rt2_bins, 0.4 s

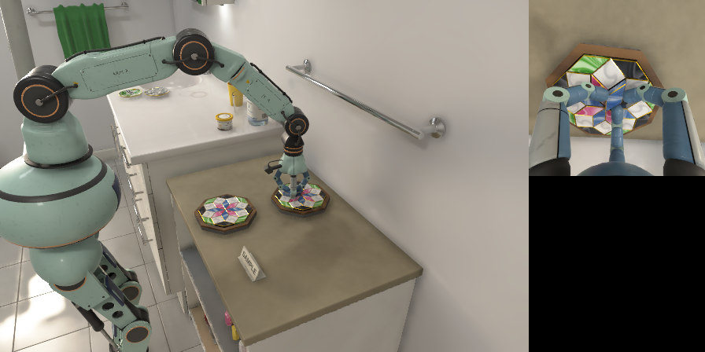R 615 -149 30, 0 0 -100, 44 90 0, 22, tips 0 -21 132, 15 9 132, -15 9 132. Base. Camera 71 -1089 732, 37 78 -51, 90 -43 -1

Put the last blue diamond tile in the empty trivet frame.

0 128 129 125 128 128 128 244 128 128 128 128 128 128 128 128 128 128 128 128
